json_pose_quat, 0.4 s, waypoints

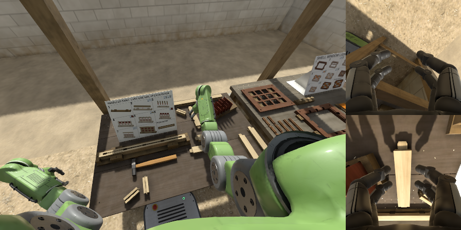R 583 -324 804, -1 -1 -100, 0 100 -1, 47, tips 19 -31 146, 18 31 146, -18 32 146, -18 -32 147. L 382 575 756, 0 0 -100, 84 54 0, 50, tips 18 33 147, 18 -33 146, -18 -33 146, -18 33 147. Base. Head -14 53. Camera 106 -17 1542, 59 -15 -80, -24 -97 0
{"right": {"position": [0.583, -0.324, 0.804], "rotation": [0.003, -0.001, -1.000, 0.003], "gripper": 0.047, "thumb": [0.019, -0.031, 0.146], "index": [0.018, 0.031, 0.146], "middle": [-0.018, 0.032, 0.146], "ring": [-0.018, -0.032, 0.147]}, "left": {"position": [0.382, 0.575, 0.756], "rotation": [0.003, 0.482, 0.876, -0.001], "gripper": 0.050, "thumb": [0.018, 0.033, 0.147], "index": [0.018, -0.033, 0.146], "middle": [-0.018, -0.033, 0.146], "ring": [-0.018, 0.033, 0.147]}, "base": [0.000, 0.000, 0.000], "head": [-0.247, 0.919]}

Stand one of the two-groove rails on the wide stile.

{"right": {"position": [0.583, -0.326, 0.760], "rotation": [-0.001, -0.004, -1.000, 0.002], "thumb": [0.019, -0.032, 0.146], "index": [0.018, 0.032, 0.146], "ring": [-0.018, -0.032, 0.146]}, "left": {"position": [0.383, 0.575, 0.756]}}
